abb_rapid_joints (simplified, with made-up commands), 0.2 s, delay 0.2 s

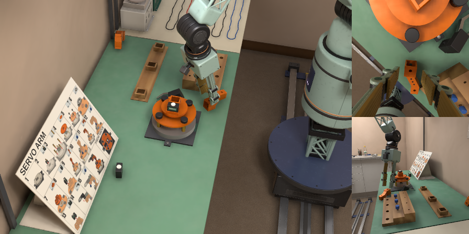R joints -38 39 109 -3 49 -3, 545 379 81, -20 -21 -96, 69 -72 1, 58. Torso joints 55. Base. Camera 426 1780 1339, 12 -70 -71, -98 -20 4
MoveAbsJ [-37.7,39.1,108.5,-3.3,48.8,-3.3], v10, fine, tool0;
g_MoveTo 58.0;
Set_torso [54.8];
Set_base [0.0,0.0,0.0];

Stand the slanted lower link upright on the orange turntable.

MoveAbsJ [-37.8,41.1,109.2,-3.8,46.0,-3.7], v150, fine, tool0;
